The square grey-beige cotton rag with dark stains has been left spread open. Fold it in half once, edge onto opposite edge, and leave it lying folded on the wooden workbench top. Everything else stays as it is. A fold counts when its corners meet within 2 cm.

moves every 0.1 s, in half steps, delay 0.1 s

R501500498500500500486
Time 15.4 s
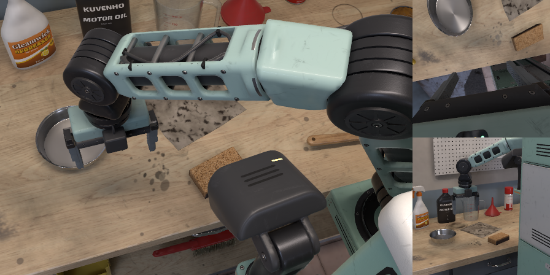C560 R475687348500600500596500529110e551599325

R505506516500496500500
R512516547501490498472
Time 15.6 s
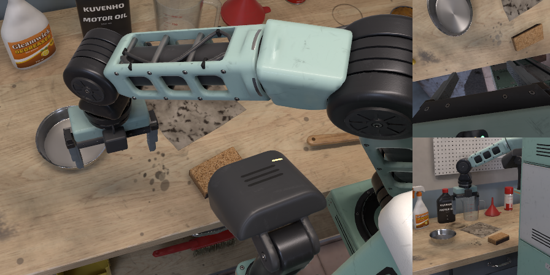C560 R475687348500600500596500530110e551599325

R519530577501486498500
R523540595501484498460
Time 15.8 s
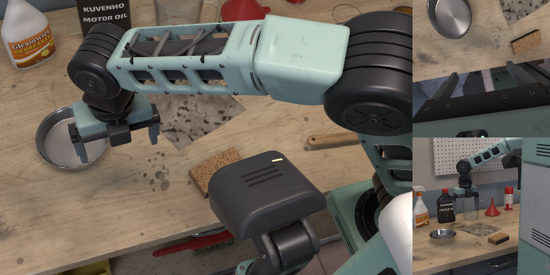C560 R476689354500600500594499533092e551599326

R524546601501484498500
R526548602502484497485
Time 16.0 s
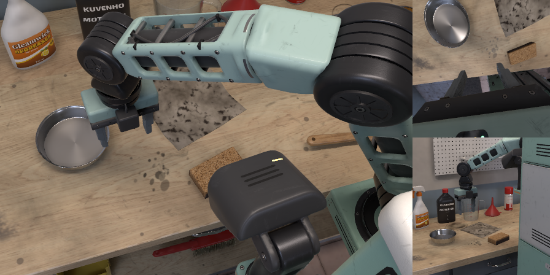C560 R478693363501600500592499538068e550600330

R525554599502486497500
R525558599502486497492
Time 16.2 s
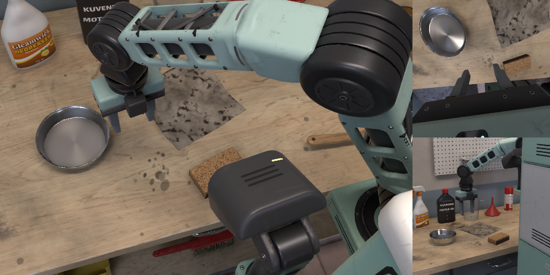C560 R481698373502600501590498543053e547601334

R523564595501484498500
R521568591501484498500
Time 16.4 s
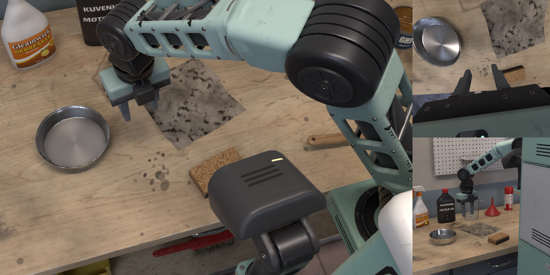C560 R483704382503600501588497547045e544604339

R522576584501484498500
R519582577502484497500
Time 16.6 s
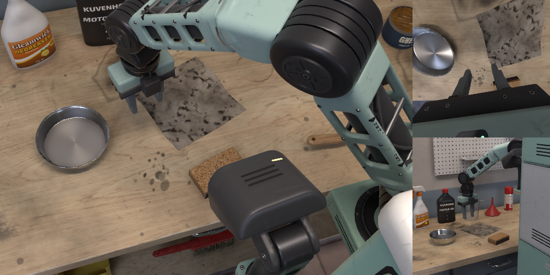C560 R485710391503600502585496552045e541607344

R516578562501488498500e466542542
R512564544503494500500
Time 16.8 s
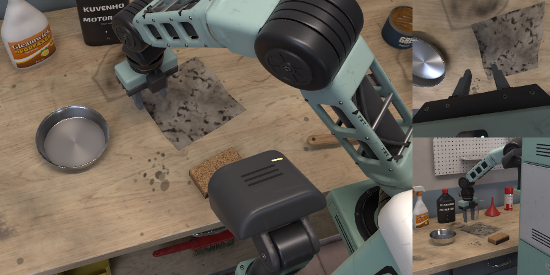C560 R487719399505600502582495557045e538611349

R508542526
hold
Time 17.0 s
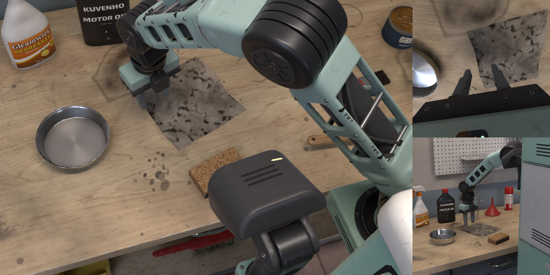C560 R488725403505600503582495558045e535615353

hold
hold
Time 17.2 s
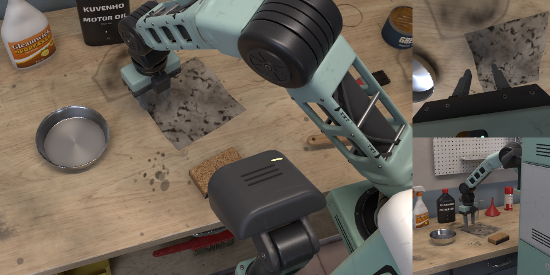C560 R488726403504600503582494558045e534616354

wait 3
R500496497
hold
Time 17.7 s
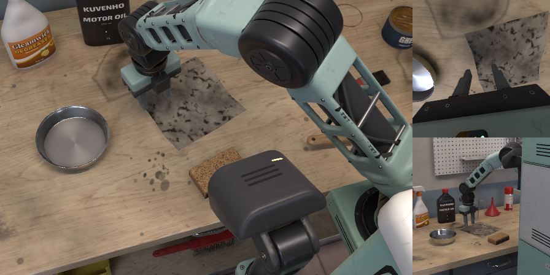C560 R488726403504600503582494558045e534616354

hold
hold
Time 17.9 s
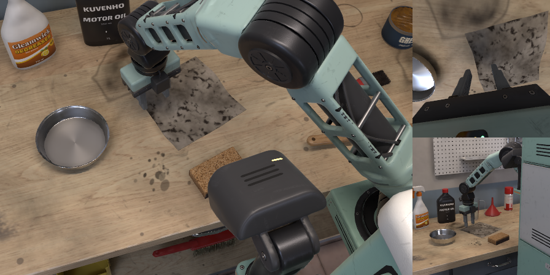C560 R488726403504600503582494558045e534616353

R500530500
R500558503500502500500
R503564502
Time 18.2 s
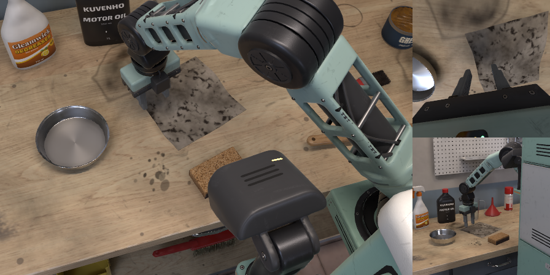C560 R488727403504600504582495558045e534616354

R503542502
R501522498
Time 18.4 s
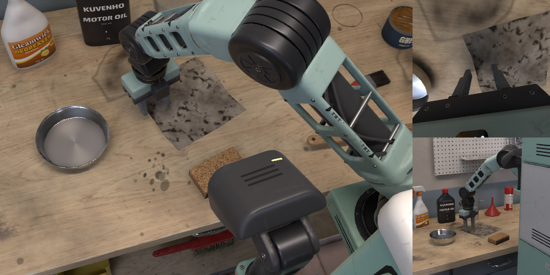C560 R488734404505600503582494557045e531620356

R501516498
hold
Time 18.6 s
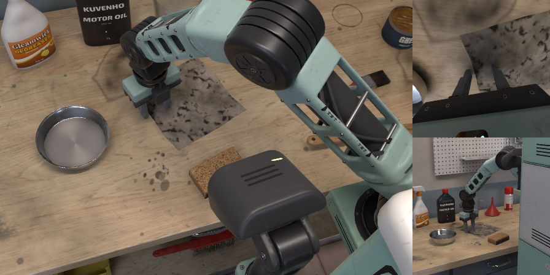C560 R488737404505600503582494557045e530621357

hold
R506502502
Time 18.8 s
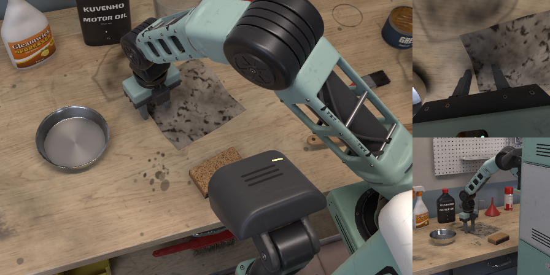C560 R488737404504600503582495557045e530621357

R510498503
R515498506
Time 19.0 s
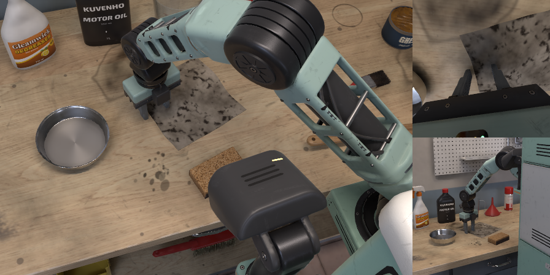C560 R488737404504600503582495557045e530621357

R514496508
R510494507
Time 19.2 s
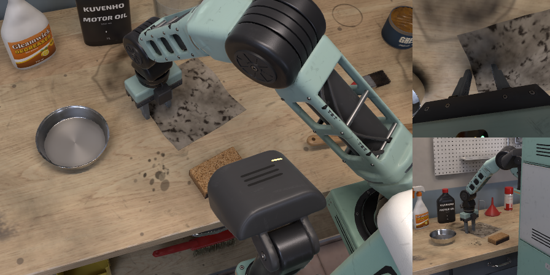C560 R489737404504600503582495557045e531621357

R506490502
R506488502
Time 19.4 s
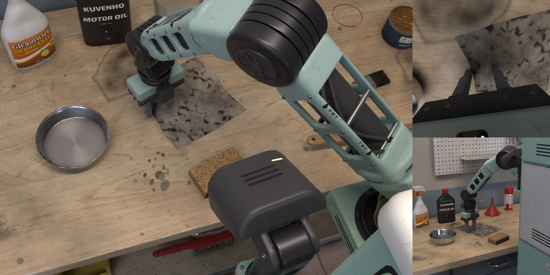C560 R490737405504600503582495557045e531621358

R504488501
R506488502
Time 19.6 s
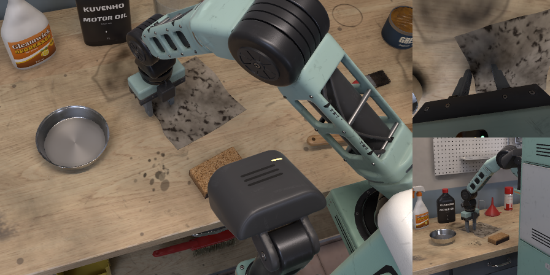C560 R491736406504600503582495557045e532620357

R506488502
R508488503502500497500
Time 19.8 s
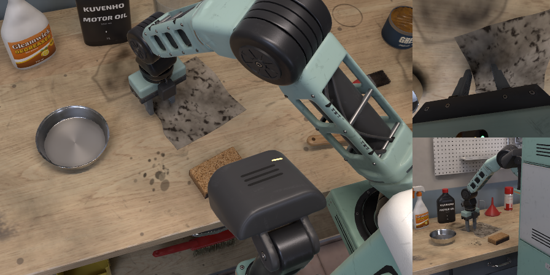C560 R491735406504600503582495557045e532619357

R509488504505500494500
R509490504507500490500
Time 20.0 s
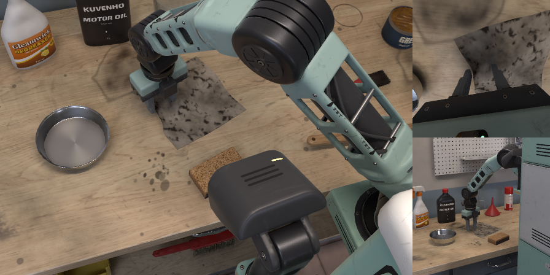C560 R492734407505600504582494557045e533619357

R511490506508500489500
R509496504
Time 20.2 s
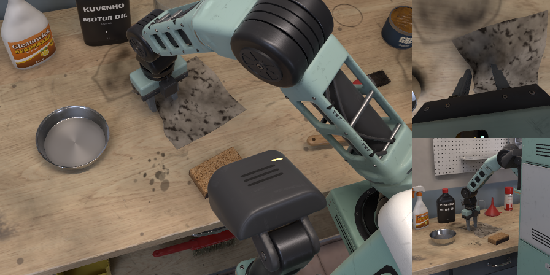C560 R492733407507600505582491557045e532619356

R508502503502498497487
R502508507496490505500
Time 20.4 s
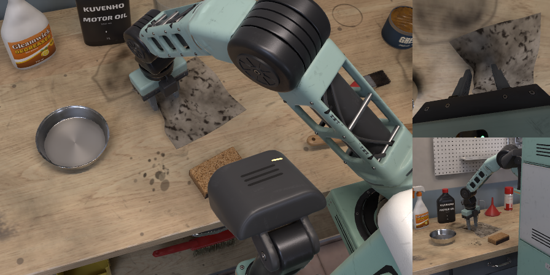C560 R493732408511599508581486557045e531619354

R494512511492482511475
R484510515489480514500
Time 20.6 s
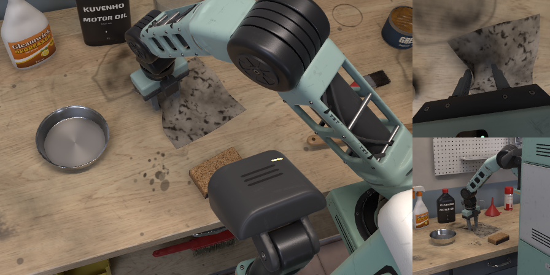C560 R494733408510599508580487558045e531619355

R475506516488482513489
R472502514490492510500
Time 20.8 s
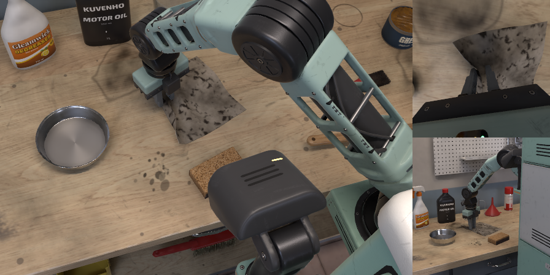C560 R493734410505600505576493564020e533620360

R474500511495504506490
R478500503498514503500
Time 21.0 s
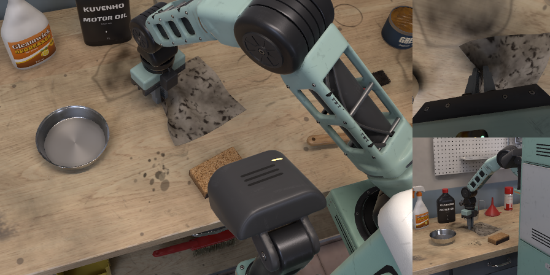C560 R490735411502600501574498567010e534621364

R481500498499518502500
R489500494500516500500
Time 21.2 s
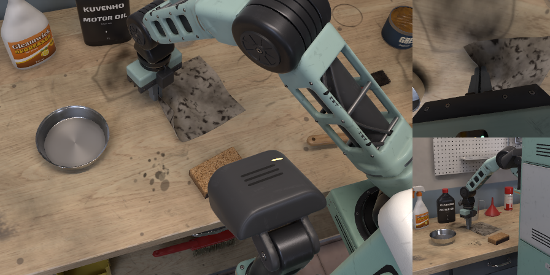C560 R487735412500600500577500564002e533622364

R490498493502512501500
R493500492502508501500
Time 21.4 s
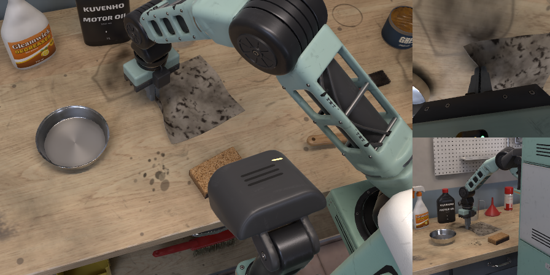C560 R486735412500600500580500560002e532623364

R498500496500504500500
hold
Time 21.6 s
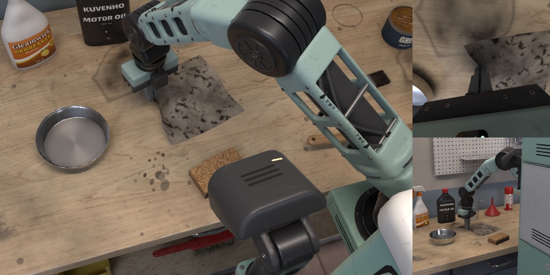C560 R485735411500600500582500558002e532623363

hold
hold
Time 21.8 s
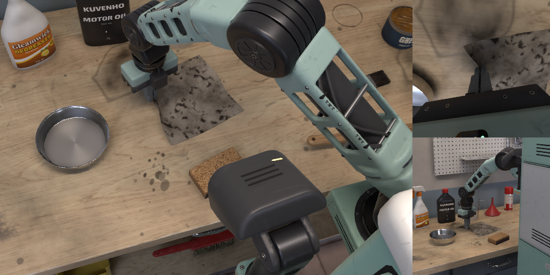C560 R485735411500600500582500557002e532623363

R510490503
R518478509500498500500
R528466516503490502500
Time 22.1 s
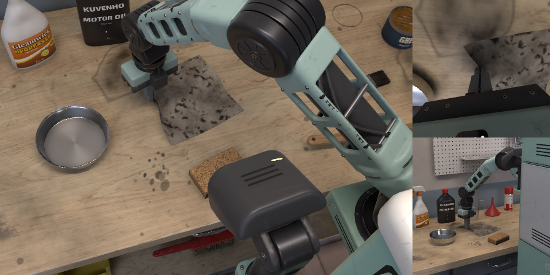C560 R486735411500600500582500557002e532623363

R534462518506482505500
R543466523509478504500
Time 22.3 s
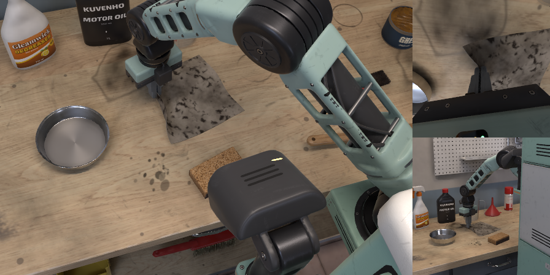C560 R488732413500600500581500559002e534620363

R552472527512478504500
R557478531514484501500
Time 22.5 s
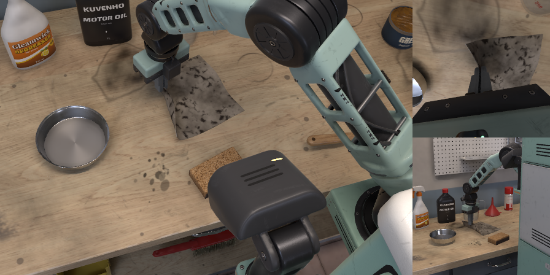C560 R492728415498600503576500565002e538617364

R560484533517490498500
R561490536521496496500
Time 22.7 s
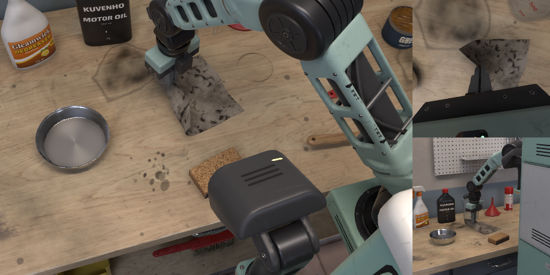C560 R498726418496600508572497569002e542613364

R559494535524498495500
R553498533522500497500
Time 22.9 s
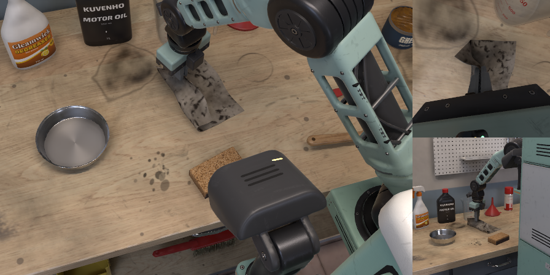C560 R503726422498599514571492570002e544611363

R550506530518502499500
R542516527511506506500
